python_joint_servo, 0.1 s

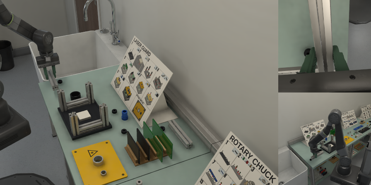R joints -14 23 112 0 45 126, 405 20 957, 0 0 -100, -93 38 0, 30. Torso joints 477. Base. Camera -377 -1413 1923, 59 58 -57, 70 -72 -1
arm.servo_j([-0.246, 0.401, 1.962, 0.002, 0.777, 2.200])
arm.gripper.move(0.030)
torso.move(0.477)
base.move(0.000, 0.000, 0.000)

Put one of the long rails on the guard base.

arm.servo_j([-0.250, 0.298, 1.907, 0.000, 0.939, 2.204])
arm.gripper.move(0.000)
